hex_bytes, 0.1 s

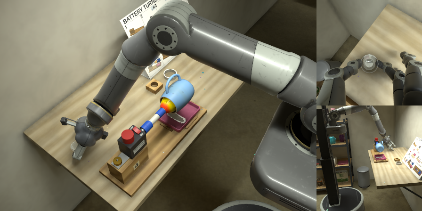R -333 1013 651, -49 87 6, 12 0 99, 35, tips 0 -30 176, 30 94 177, 0 28 178, -30 95 177. Base. Camera 1056, -2 77 64, 100 3 0

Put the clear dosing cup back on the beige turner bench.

7DB80D832800800800DE58007E480080080080080082A810800800800800800800
